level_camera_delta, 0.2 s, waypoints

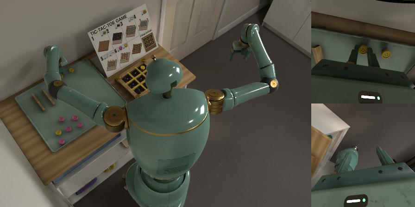R 538 1183 1056, 0 100 0, 100 0 6, 75. L -505 1355 1028, -4 100 5, 79 0 62, 26. Base. Camera 1386, 5 85 53, 100 -5 0

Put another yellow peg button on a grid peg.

R500500500 L501488499500500500494 B500500500
